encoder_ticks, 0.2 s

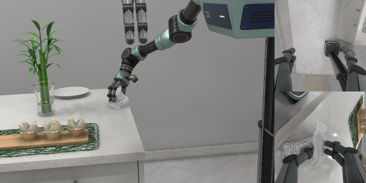R joints 6 52 40 101 -73 -107, 411 -584 939, 41 49 -77, 49 59 64, 16, tips 0 -15 141, 12 19 144, -12 18 144. L joints -6 142 117 -43 63 -71, 412 360 1343, 0 0 -100, 0 -100 0, 126, tips 0 75 145, 12 -74 147, -12 -74 147. Torso joints 906. Camera 485 1097 1415, -10 -96 -25, -99 12 -4
2115,2642,2501,3195,1218,831,16,0,-15,141,12,19,144,-12,18,144,1977,3666,3384,1556,2762,1235,126,0,75,145,12,-74,147,-12,-74,147,906

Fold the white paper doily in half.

2115,2642,2500,3197,1217,830,42,0,-32,146,12,31,147,-12,31,147,1977,3665,3385,1555,2762,1235,126,0,75,145,12,-74,147,-12,-74,147,906
